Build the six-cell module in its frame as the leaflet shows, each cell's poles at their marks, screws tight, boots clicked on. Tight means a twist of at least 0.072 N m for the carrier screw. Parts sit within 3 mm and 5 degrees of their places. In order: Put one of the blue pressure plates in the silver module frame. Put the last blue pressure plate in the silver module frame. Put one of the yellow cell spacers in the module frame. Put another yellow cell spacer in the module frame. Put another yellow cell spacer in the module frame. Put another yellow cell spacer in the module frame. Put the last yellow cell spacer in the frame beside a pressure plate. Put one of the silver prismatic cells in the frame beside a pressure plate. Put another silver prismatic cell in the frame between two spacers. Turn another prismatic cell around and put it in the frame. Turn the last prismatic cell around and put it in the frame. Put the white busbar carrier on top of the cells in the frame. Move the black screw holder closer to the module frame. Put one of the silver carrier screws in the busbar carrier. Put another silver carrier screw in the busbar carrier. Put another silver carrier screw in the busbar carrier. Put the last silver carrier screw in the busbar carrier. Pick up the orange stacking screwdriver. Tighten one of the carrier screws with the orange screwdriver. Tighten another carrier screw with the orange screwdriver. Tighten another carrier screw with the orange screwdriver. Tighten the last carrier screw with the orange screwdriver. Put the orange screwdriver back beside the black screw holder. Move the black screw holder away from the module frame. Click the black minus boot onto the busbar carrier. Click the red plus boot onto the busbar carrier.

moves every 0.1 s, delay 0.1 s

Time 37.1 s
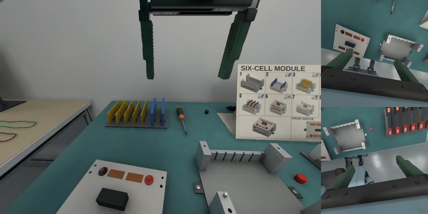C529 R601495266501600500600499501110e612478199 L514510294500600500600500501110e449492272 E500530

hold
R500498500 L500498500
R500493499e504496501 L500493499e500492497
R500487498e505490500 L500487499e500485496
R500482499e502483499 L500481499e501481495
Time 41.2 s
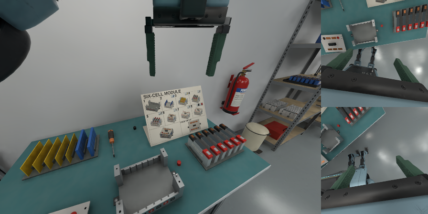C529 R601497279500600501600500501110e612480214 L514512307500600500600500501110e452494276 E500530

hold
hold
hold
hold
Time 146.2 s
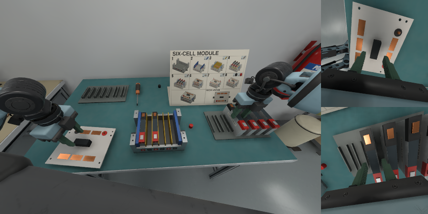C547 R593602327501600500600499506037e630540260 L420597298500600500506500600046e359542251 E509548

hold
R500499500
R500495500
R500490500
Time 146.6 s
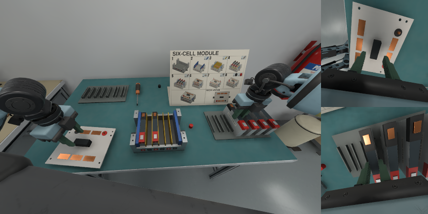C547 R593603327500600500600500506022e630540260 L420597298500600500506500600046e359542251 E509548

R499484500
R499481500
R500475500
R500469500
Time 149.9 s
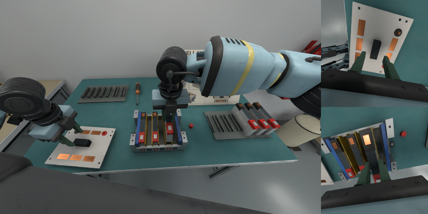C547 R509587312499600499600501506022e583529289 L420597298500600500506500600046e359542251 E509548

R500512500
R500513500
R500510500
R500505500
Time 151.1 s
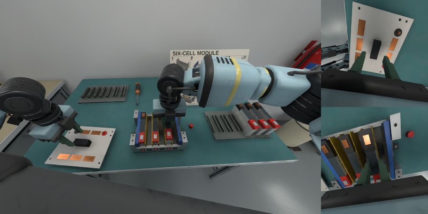C547 R509598312499600499600501506022e583534290 L420597298500600500506500600046e359542251 E509548

R500510500500500500510
R500506500
hold
hold
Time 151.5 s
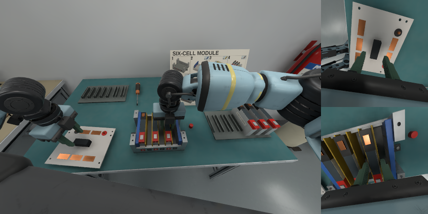C547 R509602312499600499600501506032e583537290 L420597298500600500506500600046e359542251 E509548

R500499500
R500493500
R501486500
R505479501500505500500
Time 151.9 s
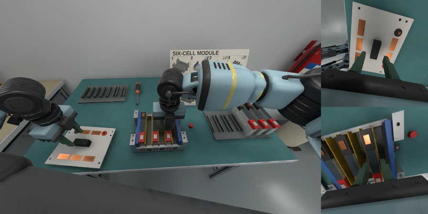C547 R509600312499600499600501506032e583537290 L420597298500600500506500600046e359542251 E509548

R511475502500511500500e510482495
R523481504500522500500
R535490507500533500500
R545498509500542499500
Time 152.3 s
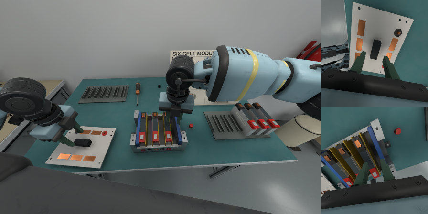C547 R517592314498600500598501481032e588531288 L420597298500600500506500600046e359542251 E509548

R552500510500549499506
R554500510499551500500
R555500511500552500500e535496479
R555501511500552499500e532496478
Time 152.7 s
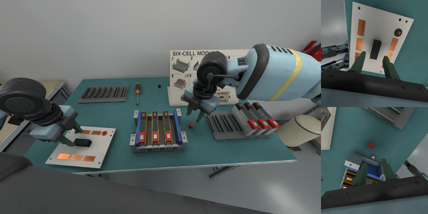C547 R542591319499600500551501414038e608529278 L420597298500600500506500600046e359542251 E509548

R554500511500552499500e528498479
R554500511500552499500e526500479
R554501511500552499500e523502480
R555500511500552500500e521501480
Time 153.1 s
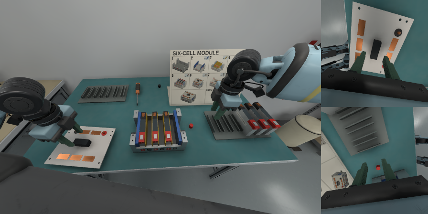C547 R564591324499600500484500401038e618529271 L420597298500600500506500600046e359541251 E509548

R554500511500552500500e518500481
R554501511500552499500e514502485
R552500511500550499500e511502488
R548501509500545499500e509500489
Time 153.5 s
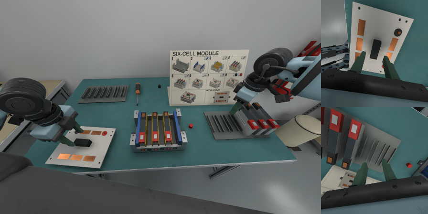C547 R588592329500600500418500443038e626530263 L420597298500600500506500600046e359542251 E509548

R540500508500538499500
R527499506500527500500
R517501503500516500500
R507500502501507499500
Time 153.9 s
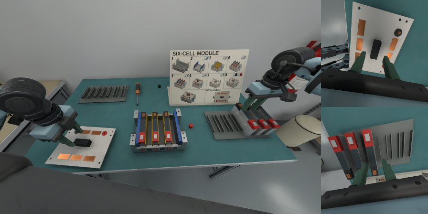C547 R604592332499600500400499492038e629531260 L420597298500600500506500600046e359542251 E509548

R502500501
R500499500500500500500
hold
R500501500
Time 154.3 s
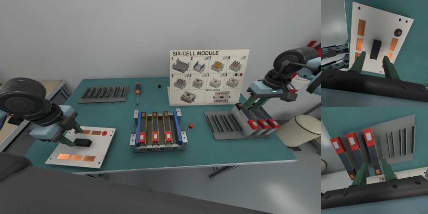C547 R604592332500600500400500494038e629531260 L420597298500600500506500600046e359542251 E509548

R500506500
R499511500
R499517499
R499521499
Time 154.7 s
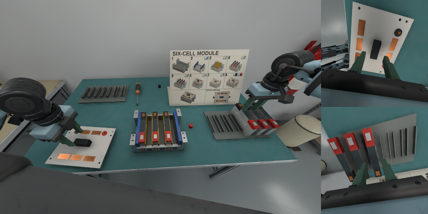C547 R604595332500600500400500494038e629532260 L420597298500600500506500600046e359542251 E509548

R500519499
R500513499500499500462
R500507500
R500502500500500500500
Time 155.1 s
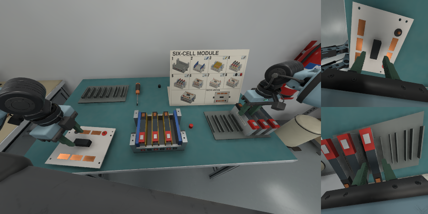C547 R604602332500600500400500493031e629535260 L420597298500600500506500600046e359542251 E509548

hold
hold
R499495500
R499490500
R500484501
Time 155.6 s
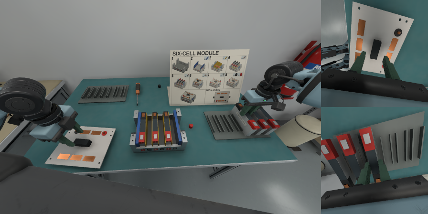C547 R604602332500600500400500493022e629535260 L420597298500600500506500600046e359542251 E509548

R500480500
R500473500
R499467500
R499460500e498482499
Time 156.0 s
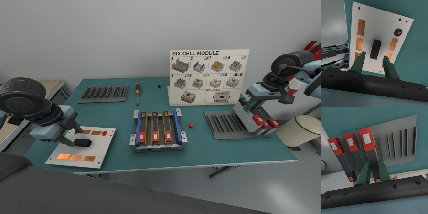C547 R604592332500600500400500493022e629532259 L420597298500600500506500600046e359542251 E509548

R496457499500497500500e496480499
R487464497500490500500e495484502
R476475495500482500500e495490503
R462487493500470500500e492493508
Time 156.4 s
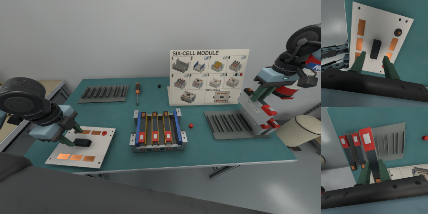C547 R598576331500600500402500479022e628524259 L420597298500600500506500600046e359542251 E509548

R450495492500460500500e490497511
R443498491500455500500e486496515
R440498489500453500500e483497518
R438498489500452501500e479498521
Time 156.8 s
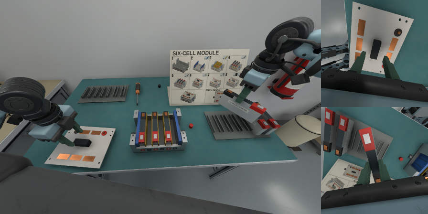C547 R578574327500600500430500429022e624523263 L420597298500600500506500600046e359542251 E509548

R438499489500452501500e476498522
R438499489500452500500e471497524
R439498489500452500500e467498525
R439499489500451500500e464498524
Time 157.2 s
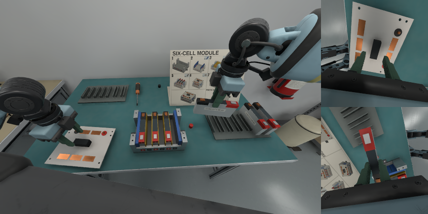C547 R550575322500600500497500400022e613522273 L420597298500600500506500600046e359542251 E509548

R438500489500451500500e462500523
R438498490500451500500e458501522
R438497490500452500500e455500520
R438499489500451500500e450503518
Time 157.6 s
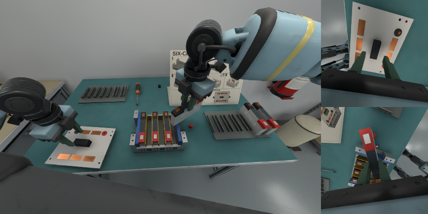C547 R523574317499600500566501425022e596522283 L420597298500600500506500600046e359542251 E509548

R440499489500453500500e451503514
R445500490500457500500e453503510
R453502492501462500500e458505507
R467511495501473501500e470509505
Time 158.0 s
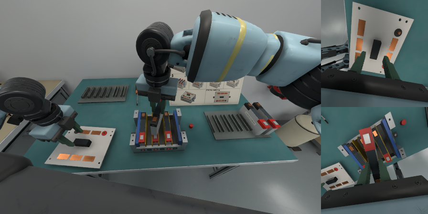C547 R497575312500600500599500484022e574523290 L420597298500600500506500600046e359542251 E509548

R480521496500484501500e484511503
R492521499500492500500
R498516500
R500507500
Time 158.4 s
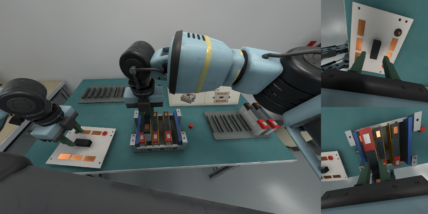C547 R489584311499600500600501507022e565528292 L420598298500600500506500600046e359542251 E509548

hold
hold
R501499500
hold
hold
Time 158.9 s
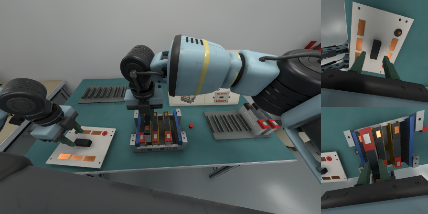C547 R489585311499600501600501507022e565529292 L420598298500600500506500600046e359542251 E509548

R500500500
R500502500501501500500
R500503499
R500503499
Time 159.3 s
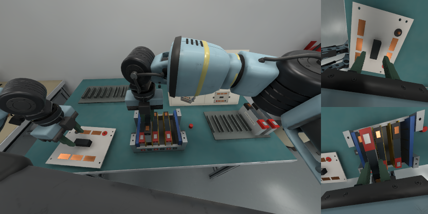C547 R490586311499600501600501506022e565530292 L420598298500600500506500600046e359542251 E509548

R500506500
R500509500
R500512500
R500513500
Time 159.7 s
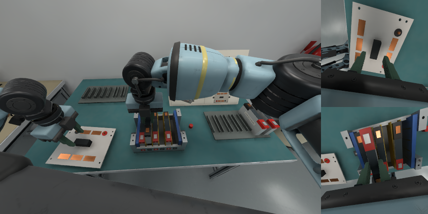C547 R490590311499600501600501506022e565532292 L420598298500600500506500600046e359542251 E509548

R500510500
R500505500
hold
hold
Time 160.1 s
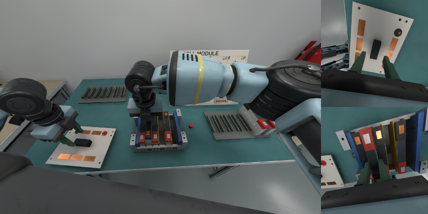C547 R490594311499600501600501506022e565534292 L420598298500600500506500600046e359542251 E509548

R500499500
hold
hold
R500503499
R500507499500499500500
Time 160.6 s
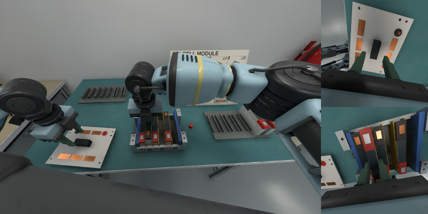C547 R490595311499600501600501506022e565534292 L420598298500600500506500600046e359542251 E509548

R500509499
R499510500500500500510
R500507500
hold
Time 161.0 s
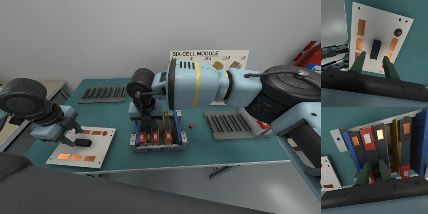C547 R489599311499600501600501507031e565537293 L420598298500600500506500600046e359542251 E509548

hold
R501501500
R501495500
R502488500500501500500
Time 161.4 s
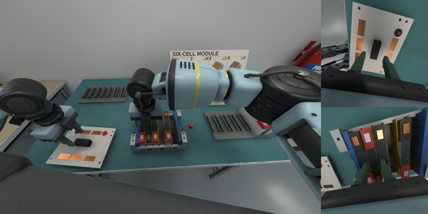C547 R489599311499600501600501507032e565537293 L420598298500600500506500600046e359542251 E509548

R509482501500506500500
R518481503500513500500
R533488505500523500500
R546496508500533500500
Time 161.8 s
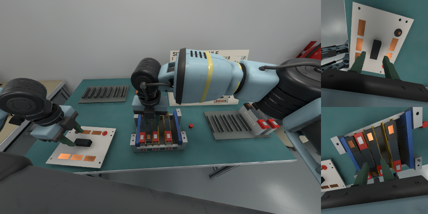C547 R495592312499600501600501492032e569533292 L420598298500600500506500600046e359542251 E509548

R555500509500540500500
R561501510499543500506
R562501510499544500500e551495482
R562500510500544500500
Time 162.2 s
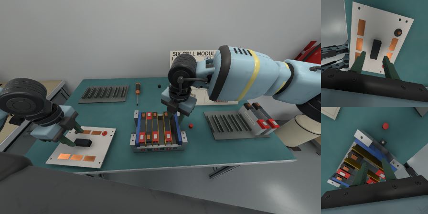C547 R520592316499600501577501436038e589532288 L420598298500600500506500600046e359542251 E509548

R562499510500545500500
R562500510500545500500
R562501509499545500500
R562501510499545500500
